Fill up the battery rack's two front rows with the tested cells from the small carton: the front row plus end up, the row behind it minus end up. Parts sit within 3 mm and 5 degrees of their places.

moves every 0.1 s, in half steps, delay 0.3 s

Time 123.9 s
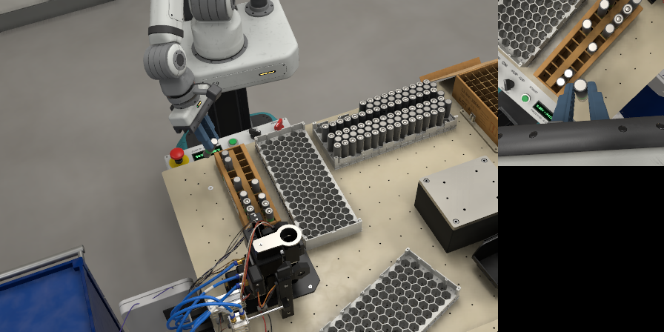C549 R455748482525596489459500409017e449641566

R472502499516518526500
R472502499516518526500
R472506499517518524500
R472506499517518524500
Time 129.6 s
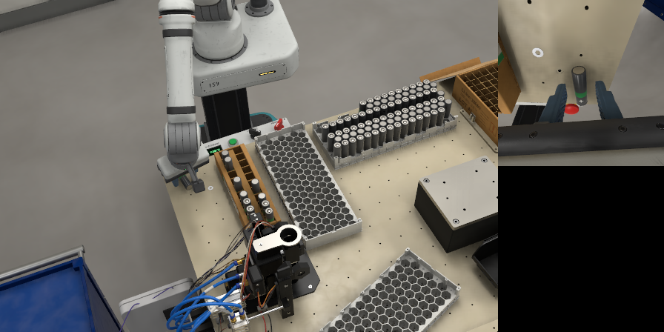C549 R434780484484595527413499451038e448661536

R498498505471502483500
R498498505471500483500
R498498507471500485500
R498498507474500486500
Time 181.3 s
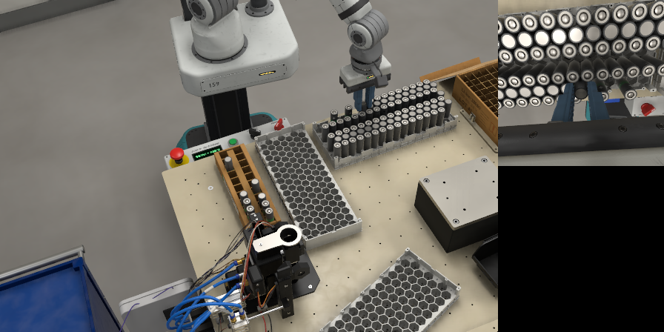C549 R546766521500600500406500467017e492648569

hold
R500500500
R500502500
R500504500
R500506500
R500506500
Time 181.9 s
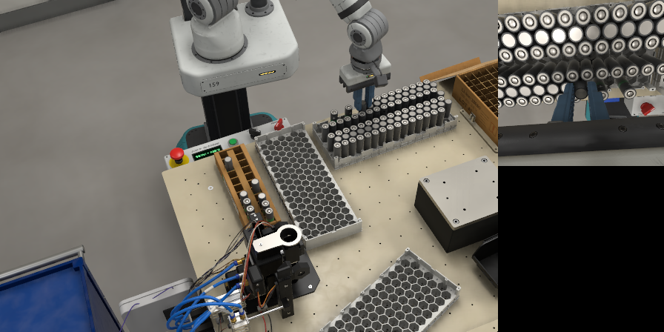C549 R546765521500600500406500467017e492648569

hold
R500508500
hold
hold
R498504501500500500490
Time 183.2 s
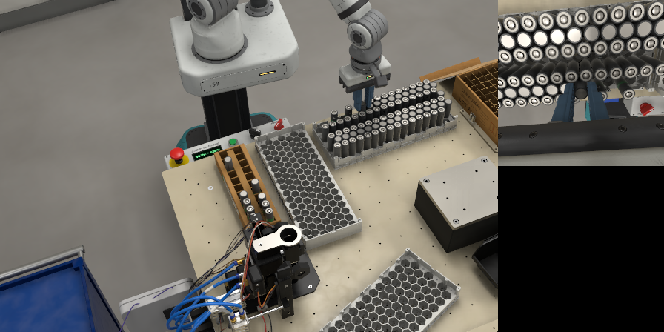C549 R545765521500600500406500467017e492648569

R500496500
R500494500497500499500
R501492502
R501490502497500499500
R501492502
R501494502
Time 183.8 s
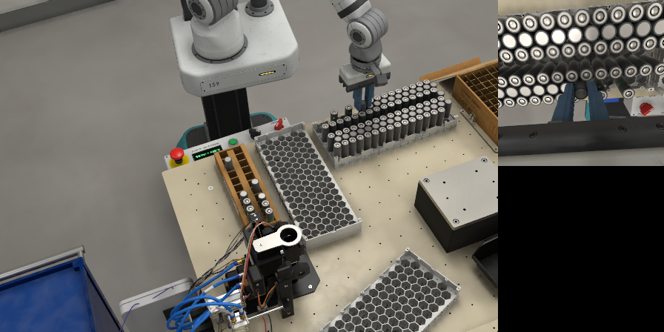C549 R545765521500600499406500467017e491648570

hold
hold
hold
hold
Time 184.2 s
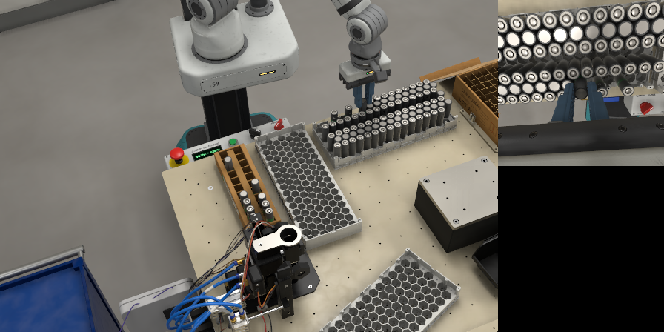C549 R546763521501600498406500467017e491647571

R500502500
R499504498
R497506499
hold
R500504500
R500504500
R501504502
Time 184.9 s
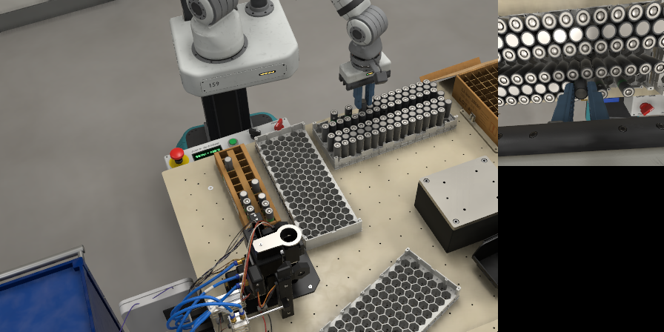C549 R545764521501600498406500467017e491648570

R501504502
hold
hold
hold
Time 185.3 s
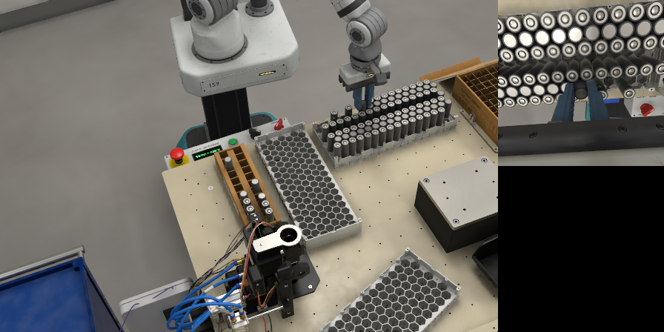C549 R546765521501600498406500467017e491648570

R499500498
hold
R499500498
hold
hold
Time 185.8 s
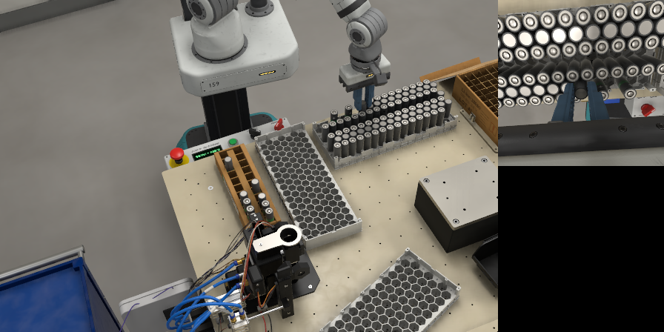C549 R546765521501600498406500467017e492648570

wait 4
R500500500
R500502500
R500504500
R501504502
R500504500498500501500
R500504500
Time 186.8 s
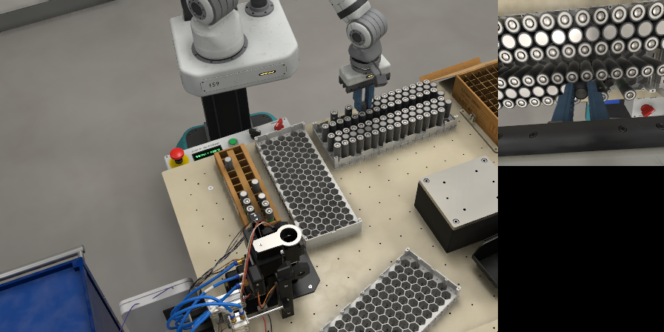C549 R546766521501600498406500467017e492648570

hold
hold
hold
R500500500500500500514
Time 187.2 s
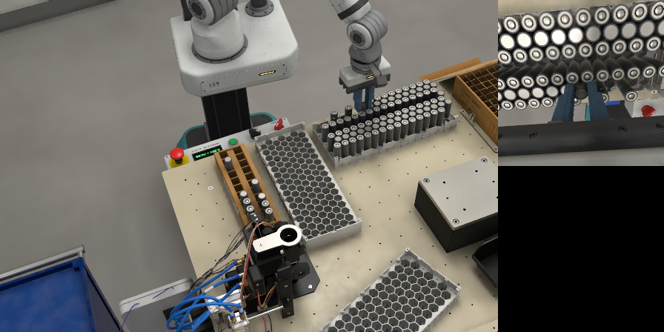C549 R546767521500600498406500467017e492648570

R500500500500500500509
hold
hold
hold
hold
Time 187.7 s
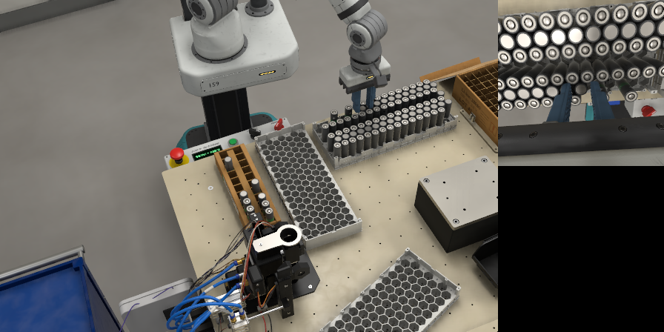C549 R546767521500600498406500467026e492648570

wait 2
R500492500
R500484500
R496472499
R488464496
R470464487
R452474479
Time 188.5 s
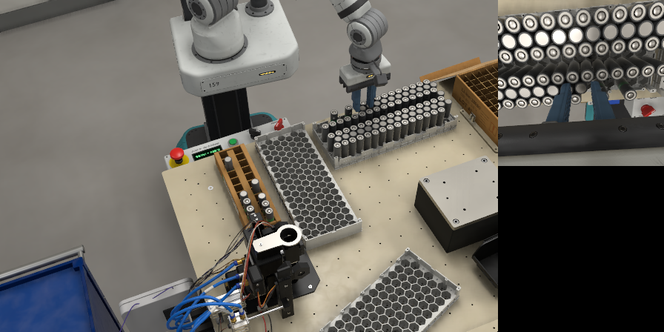C549 R546765521500600498406500467026e492648570

R433486473
R417494470
R410498466
R406500463
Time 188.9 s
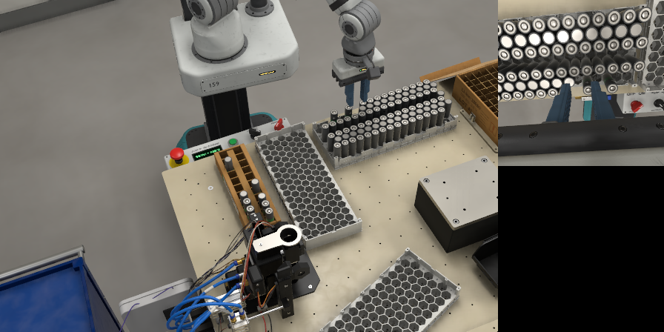C549 R540758518501600498406500467026e486645572

R405500459503500501500
R405500459
R406500461
R406502463
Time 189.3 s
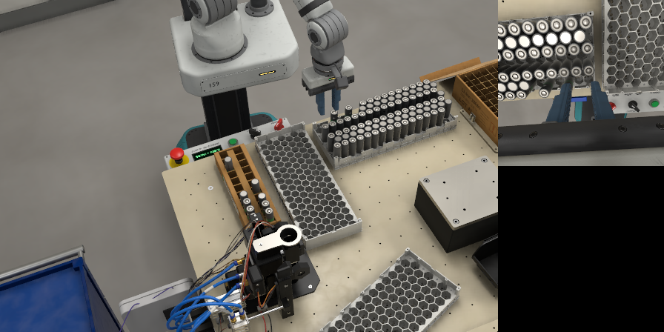C549 R521758511501600498406500467026e477642572

R406502463
R406502463501500502500
R409500464
R413498465
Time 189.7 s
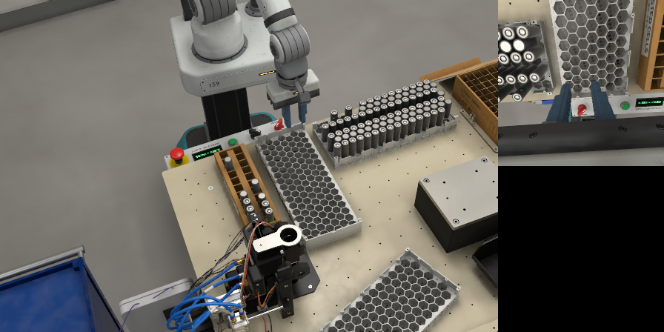C549 R498758501501600499406501467026e468642568

R420498466501500502500
R425500469
R433506473
R441514478
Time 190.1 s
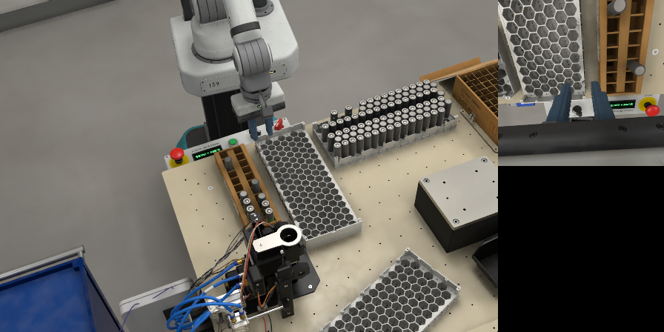C549 R479758494501600500406501467026e462642565

R454522482
R468530486
R484534491
R494534496
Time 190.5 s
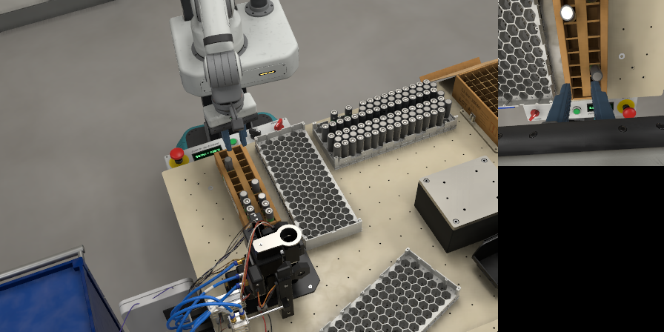C549 R465760488500600500406500467026e457644560

R500528500
R501522502
R500514500
R500508500
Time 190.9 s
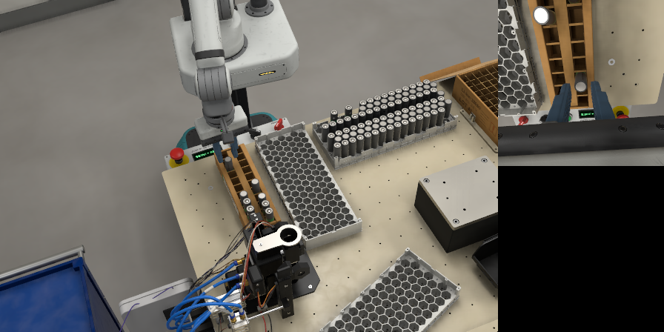C549 R462767486500600500406500467026e457647555

R500504500
hold
hold
R500498500500500500474
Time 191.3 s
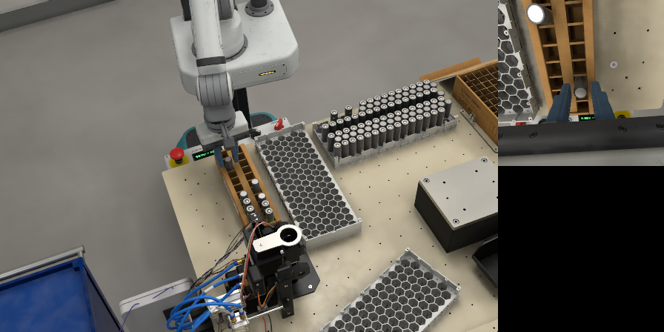C549 R462770486500600500406500467026e457647554

hold
hold
hold
hold
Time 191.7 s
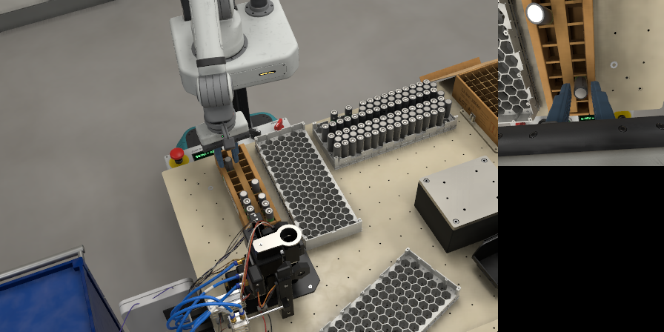C549 R462770486500600500406500467019e457647554

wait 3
R500494500
R500484500
R500468500
R500454500
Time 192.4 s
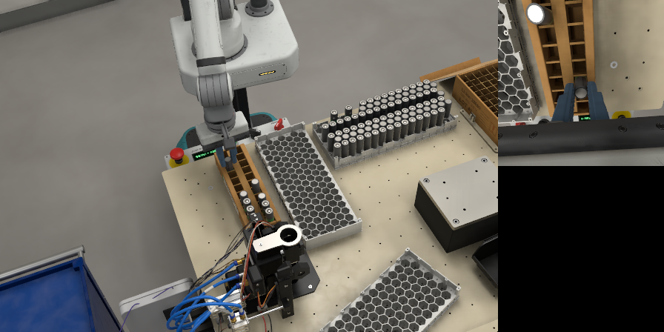C549 R462770486500600500406500467017e457647554

R500440500
R503432501
R504432501
R510440503
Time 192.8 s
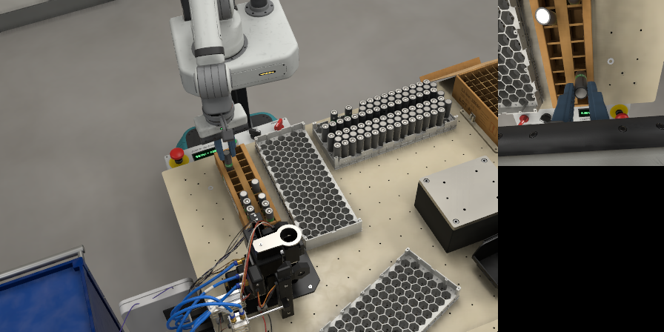C549 R462762486500600500406500467017e457645558

R525454510
R543464521
R566478530
R582488535
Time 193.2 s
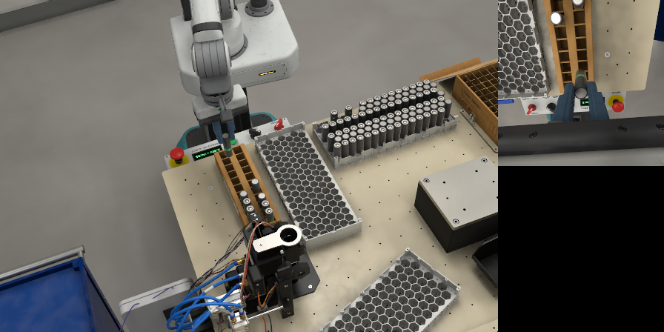C549 R465748487500600500406500467017e457641567

R589496537
R590500538
R590502538
R590500540
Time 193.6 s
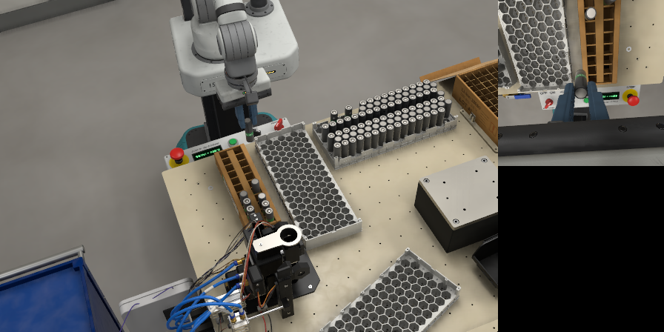C549 R481744494499600500406499467017e461639573

R593500542
R595502541
R594502539
R592502538
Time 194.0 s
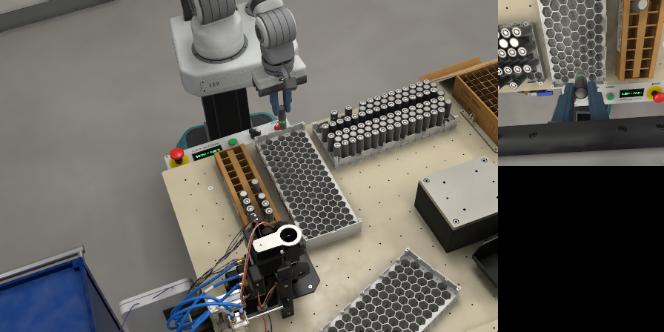C549 R501745503499600500406499467017e467639576

R585502536
R577502532
R569502529
R566502526
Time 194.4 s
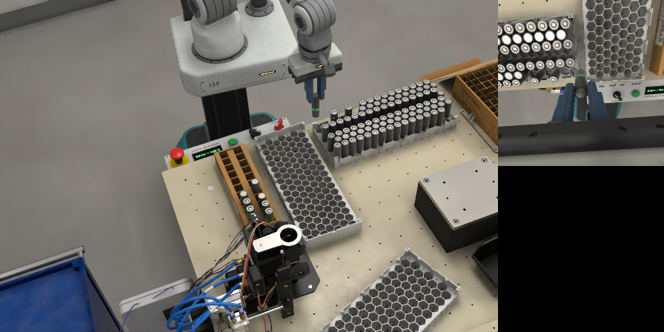C549 R518745511499600500406499467017e472639576

R559502522
R549504519
R538510516
R529518511
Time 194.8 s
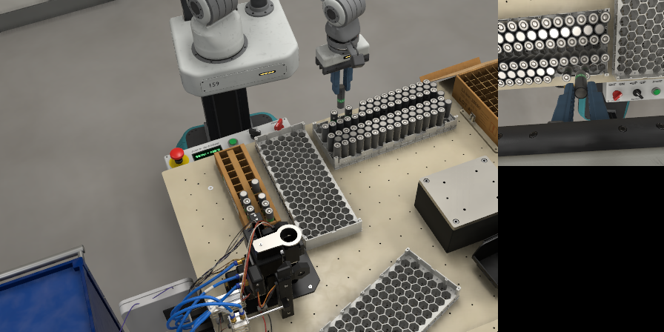C549 R534746517499600500406499467017e479641576

R517520505
R506518500
R500514500
R497508499
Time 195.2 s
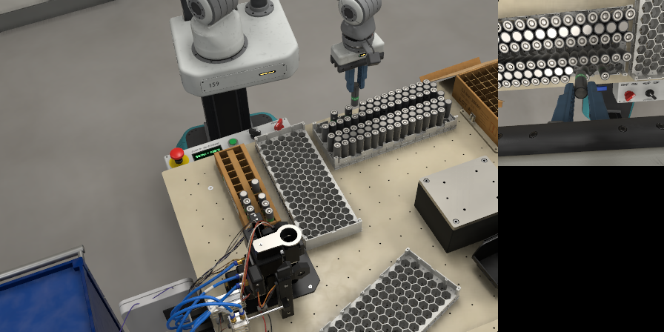C549 R541749520500600500406500467017e483643575

hold
R500500500
hold
hold
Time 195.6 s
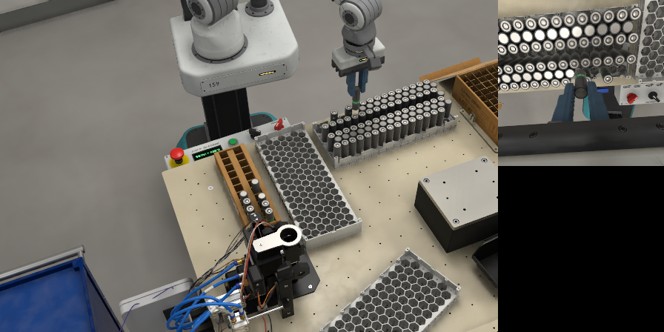C549 R541751519500600500406500467017e484643574

R500502500
R501504502
R499510503
R498516501
R497522499
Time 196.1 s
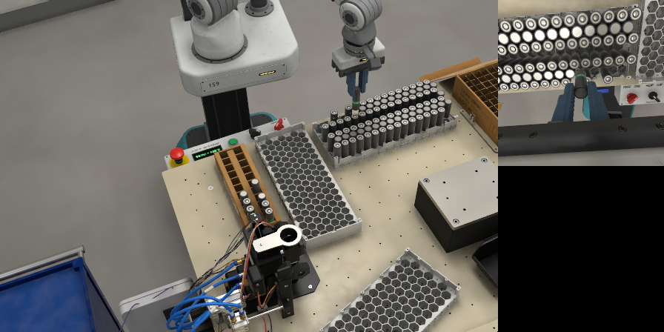C549 R541751519500600500406500467017e484644574

R499526498
R500528500
R501526502
R501524502
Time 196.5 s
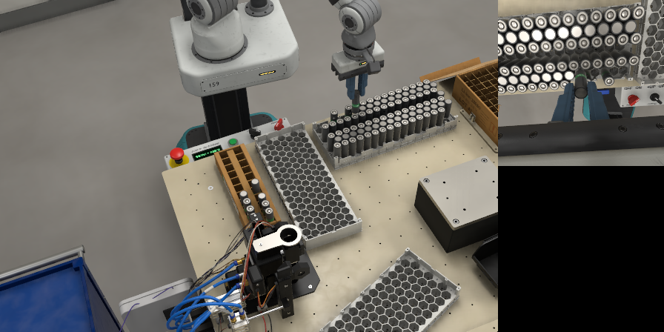C549 R541756520500600500406500467017e486645573

R500522500
R500520500
R500514500
R500510500
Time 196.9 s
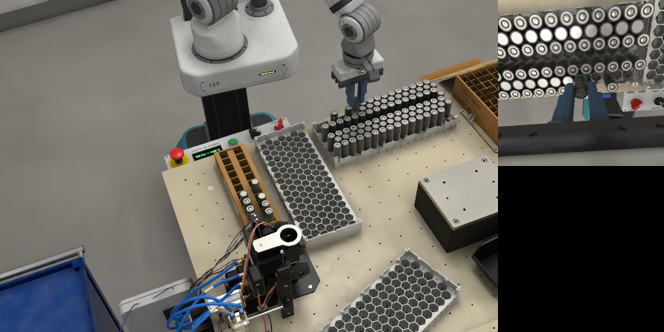C549 R541761520500600500406500467017e488646571

R499508498
R499506498
hold
hold
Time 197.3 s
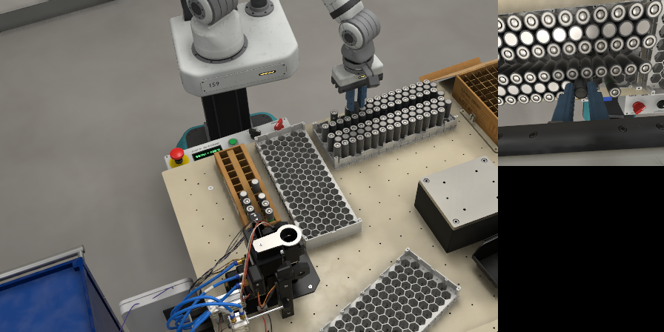C549 R541764520500600500406500467017e489647569

hold
R501500502
hold
R501500502
R501500502
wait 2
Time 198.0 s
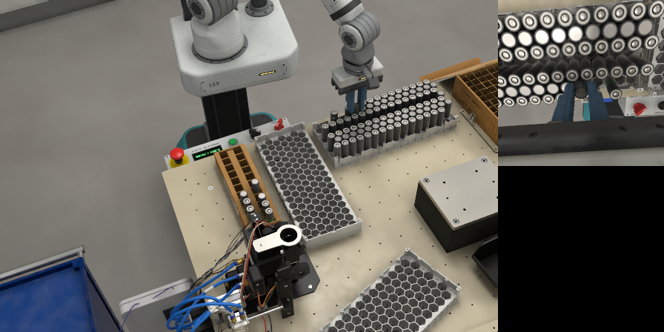C549 R541765520500600500406500467017e489647569

hold
hold
hold
R500500500
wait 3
R499500498
hold
R500502500
R500504500
R498504501
R498504501
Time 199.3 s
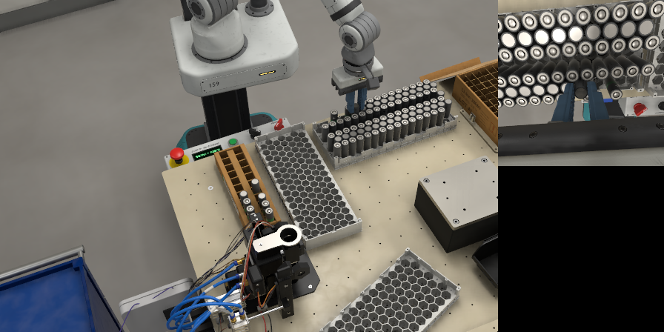C549 R541765520500600500406500467017e490647569

hold
R500502500
R500502500
hold
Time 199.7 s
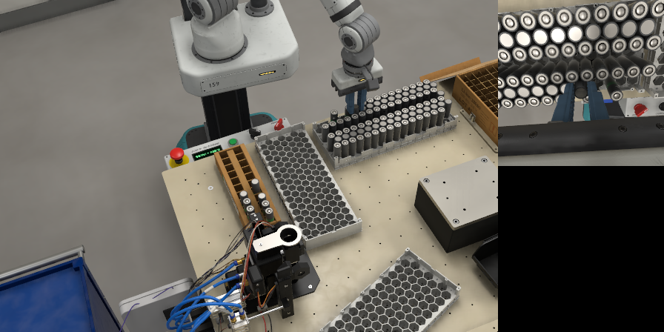C549 R541766520500600500406500467017e490648569

hold
R500500500500500500514
R500500500500500500509
hold
hold
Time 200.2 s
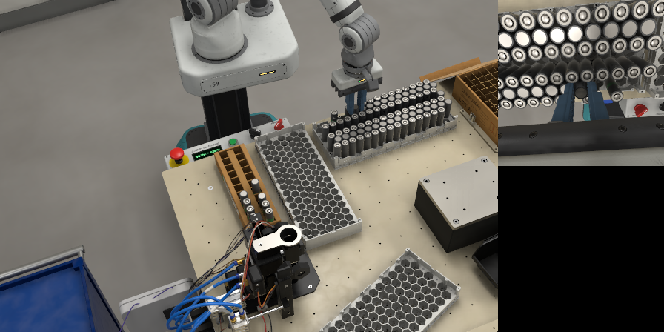C549 R541767520500600500406500467017e490648569

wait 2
R500492500
R500484500
R497470497
R491462493
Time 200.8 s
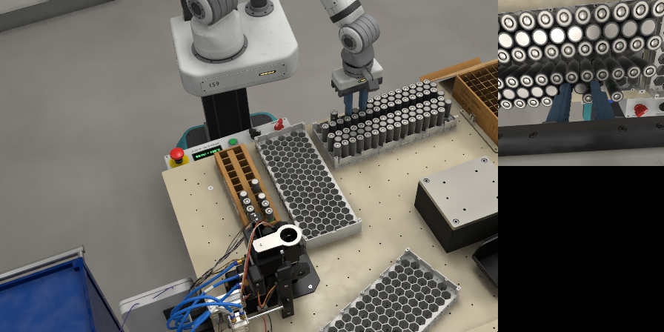C549 R541767520500600500406500467026e490648569

R474466480
R455476469
R440488455
R432496445
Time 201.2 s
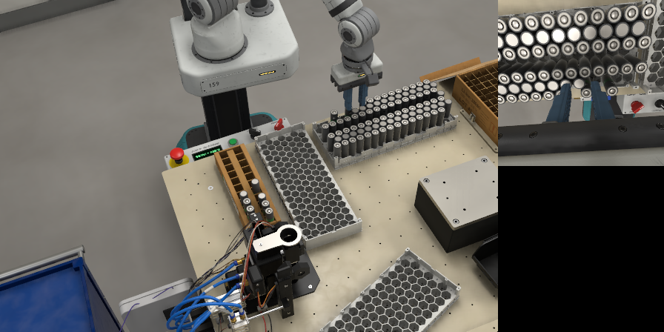C549 R539760518500600500406500467026e486645571

R426498439
R422498434
R420500435
R417502434
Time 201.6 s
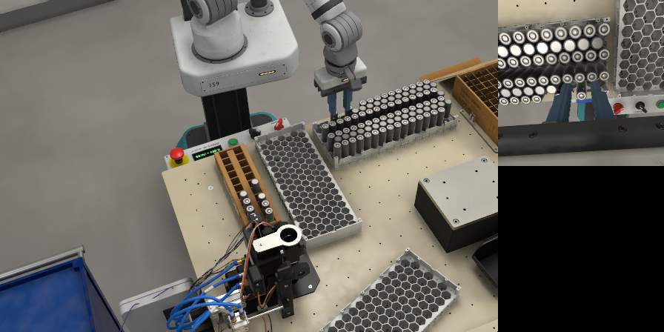C549 R526758508500600500406500467026e480645567

R419502433
R421500432
R424498435
R426498441
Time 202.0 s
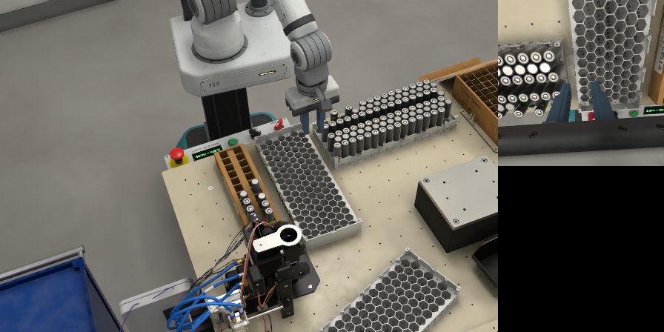C549 R509758494500600500406500467026e474646561

R430500446
R436502450
R444506456
R451512462
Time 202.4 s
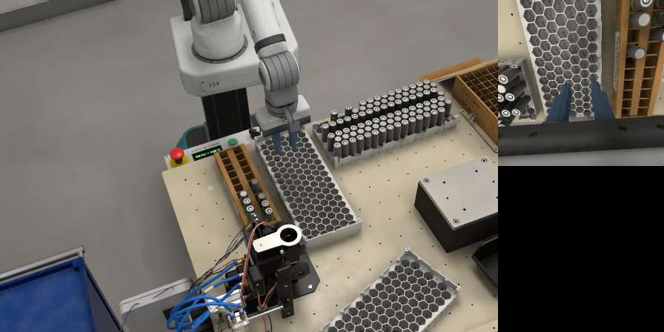C549 R493758480500600501406500467026e468649554

R460522470
R471530476
R484534484
R494534494
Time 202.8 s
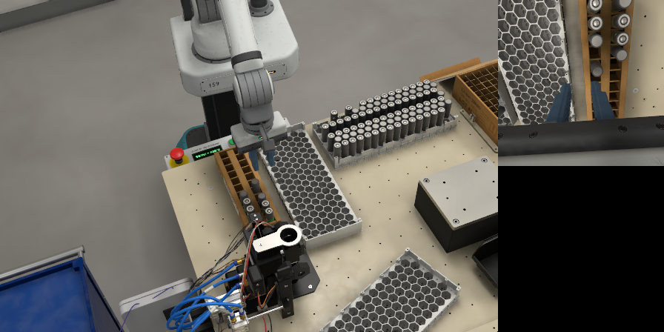C549 R481760471500600500406500467026e465652547

R498528501
R501522502
R500514500
R500510500
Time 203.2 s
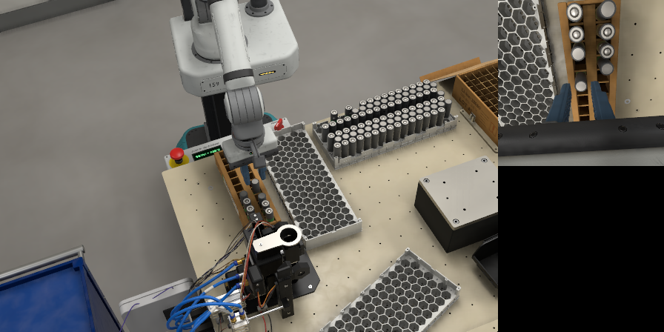C549 R478767468500600500406500467026e464655543

hold
hold
R500500500500500500474
hold
